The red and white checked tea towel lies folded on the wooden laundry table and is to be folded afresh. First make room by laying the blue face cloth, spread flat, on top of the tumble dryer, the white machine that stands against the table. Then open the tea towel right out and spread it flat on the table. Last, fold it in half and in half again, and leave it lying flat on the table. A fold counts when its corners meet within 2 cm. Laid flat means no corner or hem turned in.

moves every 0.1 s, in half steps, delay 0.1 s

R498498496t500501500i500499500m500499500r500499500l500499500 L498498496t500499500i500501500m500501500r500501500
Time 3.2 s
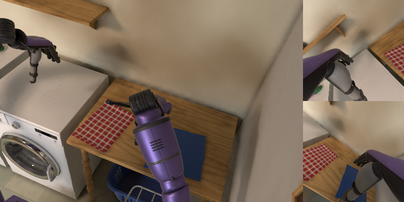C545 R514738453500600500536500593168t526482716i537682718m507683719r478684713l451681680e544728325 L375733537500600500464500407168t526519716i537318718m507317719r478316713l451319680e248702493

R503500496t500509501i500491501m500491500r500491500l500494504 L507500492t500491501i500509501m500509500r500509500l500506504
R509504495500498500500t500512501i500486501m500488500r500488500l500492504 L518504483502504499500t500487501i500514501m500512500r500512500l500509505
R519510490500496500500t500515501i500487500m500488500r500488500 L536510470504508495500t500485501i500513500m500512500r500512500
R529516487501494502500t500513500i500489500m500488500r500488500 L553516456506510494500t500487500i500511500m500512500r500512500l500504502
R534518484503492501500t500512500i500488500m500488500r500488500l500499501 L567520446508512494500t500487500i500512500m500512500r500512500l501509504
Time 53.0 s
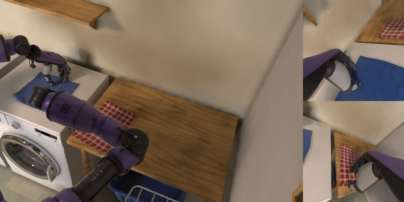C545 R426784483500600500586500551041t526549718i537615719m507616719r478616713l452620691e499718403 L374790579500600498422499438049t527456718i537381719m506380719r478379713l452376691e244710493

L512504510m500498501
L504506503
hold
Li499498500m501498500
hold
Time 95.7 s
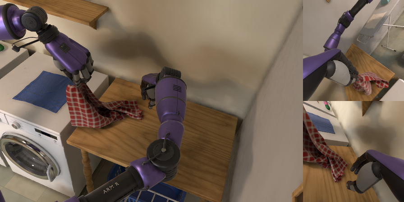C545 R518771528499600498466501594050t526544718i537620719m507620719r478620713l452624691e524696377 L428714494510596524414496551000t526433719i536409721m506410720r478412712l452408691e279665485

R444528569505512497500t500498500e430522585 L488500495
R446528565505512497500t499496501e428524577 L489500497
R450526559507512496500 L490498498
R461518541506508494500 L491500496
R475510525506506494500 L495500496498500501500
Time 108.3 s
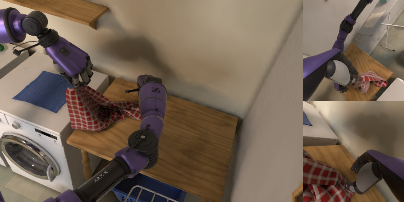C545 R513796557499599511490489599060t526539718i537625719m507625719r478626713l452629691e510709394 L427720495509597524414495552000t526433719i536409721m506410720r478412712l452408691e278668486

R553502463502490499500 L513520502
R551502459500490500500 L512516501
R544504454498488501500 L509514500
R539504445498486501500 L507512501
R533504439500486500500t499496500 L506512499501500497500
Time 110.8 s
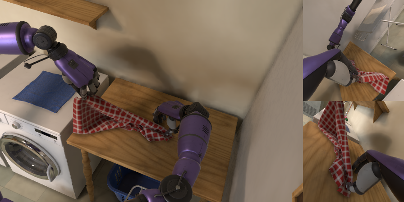C545 R544796500493599510440488579061t526539718i537625719m507625719r478626713l452629691e537719354 L435736495510597524414496552000t526433719i536409721m506410720r478412712l452408691e283676487

R500506496501504502500e486506530 L501500506502500499500
R500504496503506501500 L504502516504500500500
R504504495504510503500t502496500 L508504532508498498500
R504504495507514505500 L512506544511500494500
R504502495507516505500 L513510550512500493500e519520501
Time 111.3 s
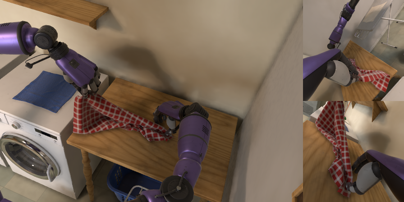C545 R544796500493599510444488582061t526538718i537625719m507625719r478626713l452629691e538717351 L436736499510596527414495551000t526433719i536409721m506410720r478412712l452408691e284676487

R504502495507518505500 L513510554513500495500
R505502497509516504500t501497501 L515508553515500494500
R504504495509514504500 L514512552515500494500
R500504496506508503500 L515516553512500493500
R500506496504504503500t500499501 L517516554512498493500e527530499
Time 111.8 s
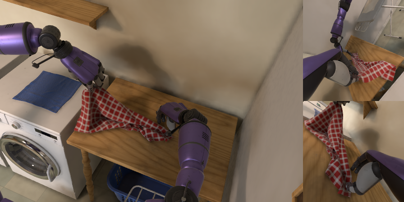C545 R546795500493598517458481589062t527537718i537625719m507625719r478626713l452629691e541718342 L440739515514591538414492551000t526433719i536409721m506410720r478412712l452408691e286679488

L518520551511500494500e530528497
L518516542511500494500e529534498
L514510531509500495500
R496506497t500499500 L506506520507500496500
R497500499500498500500 L502500508
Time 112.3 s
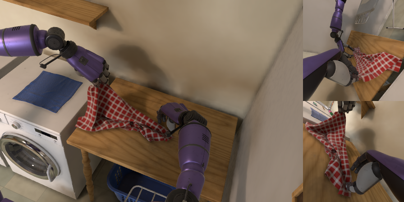C545 R546795500492598518460480590061t527538718i537625719m507625719r478626713l452629691e542718340 L445744529517588544414492550000t526433719i536409721m506410720r478412712l452408691e290683487

R497490499497494499500
R499476498495490498500
R501462497494486497500t499498499i500502500m500502500r500502500l500502500
R506458494493482495500t499499499
R510462493492478493500
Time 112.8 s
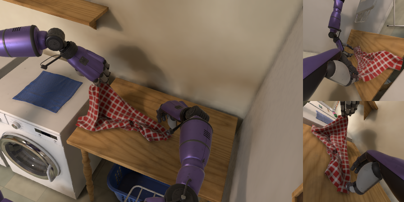C545 R546791500492599514453484587063t527537718i537626719m507626719r478626713l452630691e541716345 L446744531519587546414492550000t526433719i536409721m506410720r478412712l452408691e289683488

R512470489489474492500
R515476485489472492500e452480605
R515476485492472493500
R516474483491472491500
R513478482489474492500
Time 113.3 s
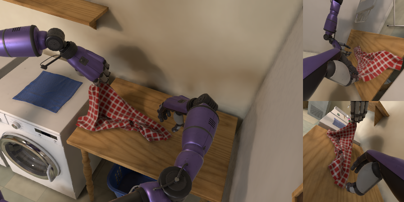C545 R551784497495600507432492573065t526536717i537627719m507627719r478628713l452631691e535711360 L446744531519587546414492550000t526433719i536409721m506410720r478412712l452408691e289683488

R509482484489476492500
R504486486490482494500 L499498498
R498490488492488493500
hold
R493498490
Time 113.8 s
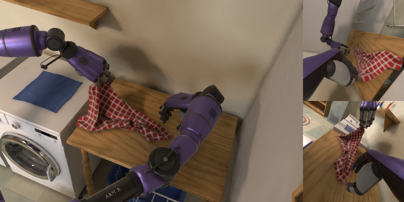C545 R554779494498600501418497557065t526536717i537627719m507627719r478628713l452631691e526707376 L446744531519587546414492550000t526433719i536409721m506410720r478412712l452408691e289683488

hold
hold
R488504495500502500500i500501500m500501500r500501500l500501500
R478512496500504500500
R462526497502506499500t500499500l500501500
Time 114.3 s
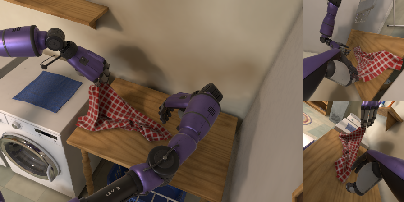C545 R554780493500600499418500558065t526536717i537627719m507628719r478628713l452631691e526706376 L446744531519587546414492550000t526433719i536409721m506410720r478412712l452408691e289683488

R453534500502508499500
R453538500503506501500e497528506
R461538503504504503500e489526513
R478534501
R489528497505502504500
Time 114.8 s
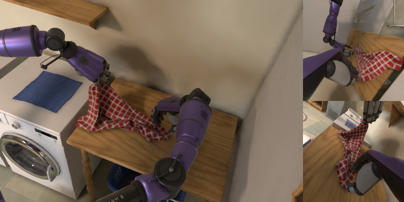C545 R543790494502600498422503562067t526536717i537628719m507628719r478629713l452632691e532711366 L446744531518587546414492550000t526433719i536409721m506410720r478412712l452408691e289683488

R495520496
R500512496
hold
R498500496500500500500
hold
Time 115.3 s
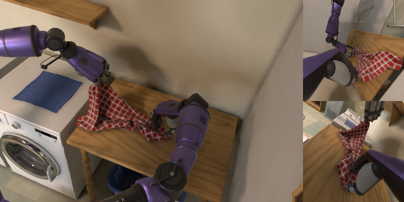C545 R542795495500600500422500563067t526536717i537628719m507628719r478629713l452632691e532714364 L446744531518587546414492550000t526433719i536409721m506410720r478412712l452408691e289683488

hold
hold
R498504496
R498510496
R498514496
R498512496
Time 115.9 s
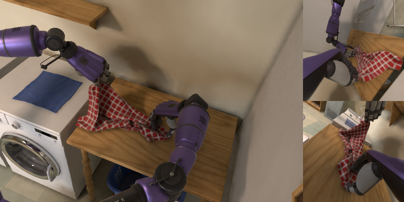C545 R542797494500600500422500563067t526536717i537628719m507628719r478629713l452632691e532715364 L446744530519587546414492550000t526433719i536409721m506410720r478412712l452408691e289683488

hold
hold
Rt501501501i499500501
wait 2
Ri500501500
Rt501504500i500496500m500498501r500497500l500497500
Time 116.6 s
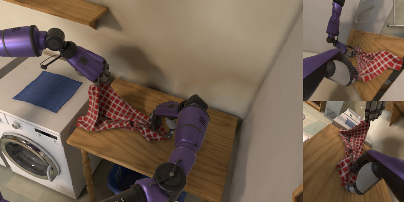C545 R542797494500600500422500563066t526536718i536627720m507628719r478629713l452632691e532716364 L446744530519587546414492550000t526433719i536409721m506410720r478412712l452408691e289683488

Rt501506500i500494500m500495501r500495500l500495500
Rt500506500m500495500r500495500l500495500
Rt500506500i500493500m500494500r500495500l500495500
Rt500506500i500493500m500494500r500495500l500495500
Rt500506500i500493500m500494500r500495500l500495500
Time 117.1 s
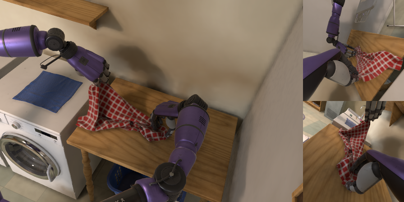C545 R542797495500600500422500563056t526540718i536622720m507622719r478623713l452626691e532716364 L446744530519587546414492550000t526433719i536409721m506410720r478412712l452408691e289683488

Rt500506499i500493499m500494499r500495500l500495500
Rt500507499i500493499m500494499r500495500l500495500
Ri500494500m500495500r500495500l500495500
Ri500495500m500496500r500495500l500495500
Rt500504500i500495500m500496500r500495500l500495500
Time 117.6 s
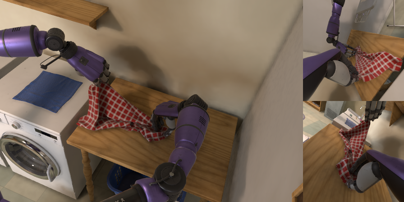C545 R542797495500600500422500563037t526549717i536612720m507612719r478614713l452617691e532716364 L446744530519587546414492550000t526433719i536409721m506410720r478412712l452408691e289683488

Rt500504500i500494500m500495500r500495500l500495500
Rt500504500i500494500m500496500r500495500l500495500
Rt500505500i500494500m500496500r500495500l500495500
Rt500504500i500493499m500495500r500495500l500495500
Rt500505500i500493499r500495500l500495500
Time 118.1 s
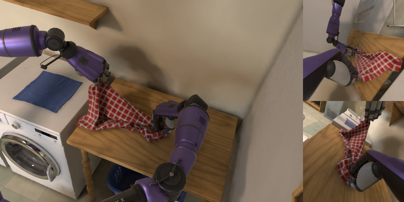C545 R542797495500600500422500563024t526554718i536604720m507606719r478605713l452609691e532716364 L446744530519587546414492550000t526433719i536409721m506410720r478412712l452408691e289683488

Rt500505500i500494500m500495500r500495500l500495500
Rt500505500i500496500m500495500r500495500l500495500
Rt500505500i500495500m500495500r500495500l500495500
Rt500505500i500494500m500495500r500495500l500495500
Rt501506500i500494500m500495500r500495500l500495500
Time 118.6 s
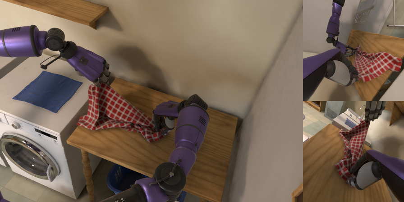C545 R542797495500600500422500563012t526560718i536597720m507598719r478598713l451601691e532716364 L446744530519587546414492550000t526433719i536409721m506410720r478412712l452408691e289683488

Rt501506500m500495500r500495500l500495500
Rt500506500i500500499m500495500r500495500l501495500
Rt500507500i500500499m500495500r500495500l501495500
Rt500502499m500494499
Rt501510497i500493499m500497499
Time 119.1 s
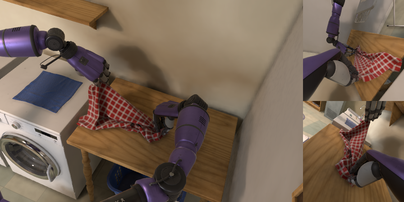C545 R542797494500600500422500563001t526566719i537595720m507592720r478589713l452592691e532716364 L446744530519587546414492550000t526433719i536409721m506410720r478412712l452408691e289683488

Rt502520493i499487496m500495497
Rt503529490i499484494m501494496
hold
hold
hold
hold
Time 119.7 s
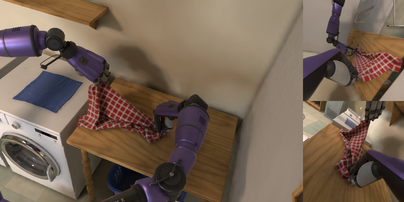C545 R542797495500600500422500563000t526567718i537592720m507591719r478588713l452591691e532716364 L446744530519587546414492550000t526433719i536409721m506410720r478412712l452408691e289683488

hold
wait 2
R500486496
R503460494
R504438495e479476545
R503428496
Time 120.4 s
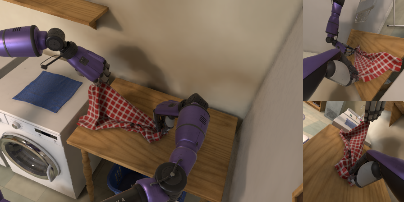C545 R542794494500600500422500563000t526568718i537593720m507591719r478588713l452591691e533714364 L446745531518587546414492550000t526433719i536409721m506410720r478412712l452408691e289683488

R503430496
R504436495
R504438495
R504438495
R501456497
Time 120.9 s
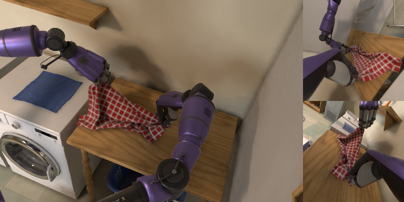C545 R544776494500600500422500563000t526568718i537593720m507591719r478588713l452591691e533706363 L446744531518587546414492550000t526433719i536409721m506410720r478412712l452408691e289683488

R498484496
hold
hold
hold
hold
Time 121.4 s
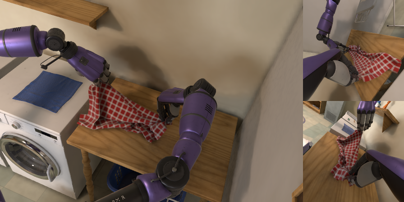C545 R545771494500600500422500563000t526568718i537593720m507591719r478588713l452591691e533704364 L446745531519587546414492550000t526433719i536409721m506410720r478412712l452408691e289683488

R498496496
R496496497
hold
hold
hold
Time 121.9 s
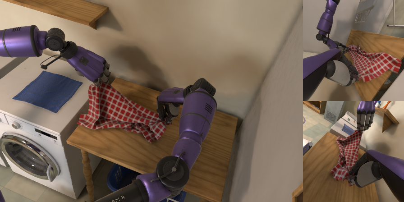C545 R544770494500600500422500563000t526568718i537593720m507591719r478588713l452591691e533704364 L446744531518587546414492550000t526433719i536409721m506410720r478412712l452408691e289683488

hold
hold
R504484491504498498500e482494530 L499490494
R509466484507498496500 L502482490
R518438474515496494500 L507466483503500501500
R524420465520492491500 L508458477504500500500
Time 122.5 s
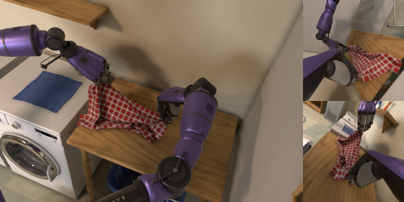C545 R545767493502600502422500562000t526568718i537593720m507591719r478588713l452591691e534702361 L446743530519587546414492550000t526433719i536409721m506410720r478412712l452408691e289682487

R529408462523492492500e514482463 L510452476504498498500
R531406461523492492500e512484467 L508450477504498498500
R529406460523490492500e509488470 L507450476505500497500
R527408456521490493500e507486471 L509446470505502497500
R523408454521494493500 L505440463507500496500e515478490
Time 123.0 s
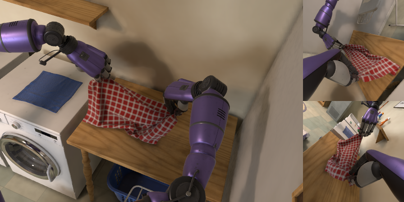C545 R553743485512596525417496556000t527568718i537593720m507591719r478588713l452591691e542696340 L449731525519585549413491549000t526433719i536409721m506410720r478412712l452408691e291675485

R519406454523494492500 L503434462509500495500
R512404450522494491500 L503426458509502495500
R511406449520496491500 L502426456510502497500
R512408450520494491500 L503428458510500497500e515470485
R514412450523494492500 L503430458509500495500e510468485
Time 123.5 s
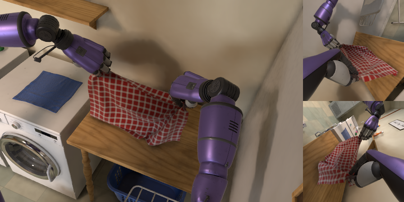C545 R558720475519587545414493551000t527568718i537593720m507591719r478588713l452591691e547694318 L450714516522581555413490549000t526433719i536409721m506410720r478412712l452408691e289663482

R509412448521494493500 L499428455509500495500
R504414444519494492500e500492475 L492428450510500497500
R494418438514494492500 L482430441512502496500
R486426431511496492500 L474432434511502494500
R478432428508496494500 L471436432510500497500e482470487
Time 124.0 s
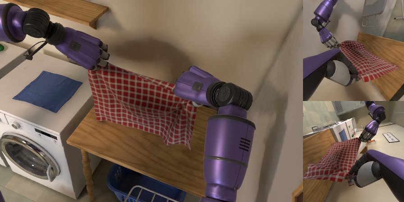C545 R561693460525573564411492545000t527568718i538593720m507591719r478588713l452591691e547694300 L450693503525573564413488547000t526433719i536409721m506410720r478412712l452408691e286649477

R478438433507494496500 L471440436508500498500e487468484
R485456447505496497500 L477454449504500500500
R491472466502498499500 L484472470503500501500
R495488487 L492488489
R499498498496498502500
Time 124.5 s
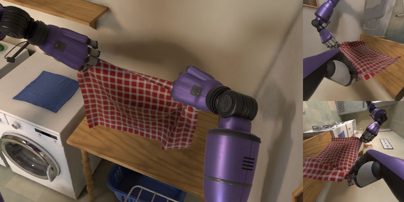C545 R556678445528566570409494542000t527568718i538593720m507591719r478588713l452591691e546694287 L444678488528566570412487547000t526433719i536409721m506410720r478412712l452408691e279638472

hold
hold
hold
L496498497
hold
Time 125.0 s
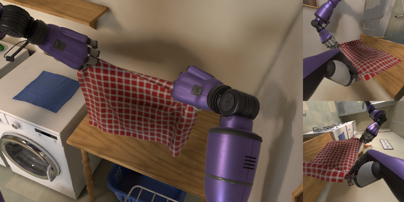C545 R556678445527567569409493541000t527568718i538593720m507591719r478588713l452591691e546694288 L443678488527567569413487547000t526433719i536409721m506410720r478412712l452408691e279638472

R500498496
hold
hold
hold
R499498498
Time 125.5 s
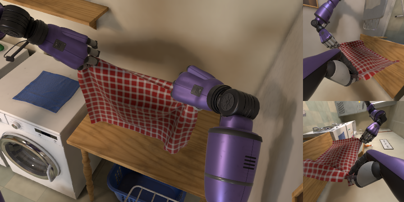C545 R556678445527567569409494541000t527568718i538593720m507591719r478588713l452591691e546694288 L443678488527567569413487547000t526433719i536409721m506410720r478412712l452408691e279638472

hold
hold
hold
hold
hold
